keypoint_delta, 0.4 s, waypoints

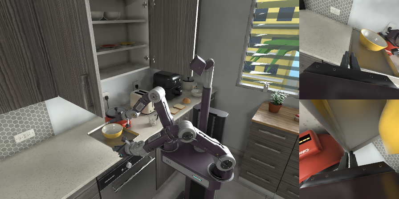R -328 755 1245, -79 49 36, -54 -31 -78, 7. L -239 757 908, -71 44 55, 57 -10 81, 9. Camera 1802, -1 41 91, 100 2 0

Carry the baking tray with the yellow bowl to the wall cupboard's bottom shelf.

R500397500496498495504502507 L501397500494502493504500507
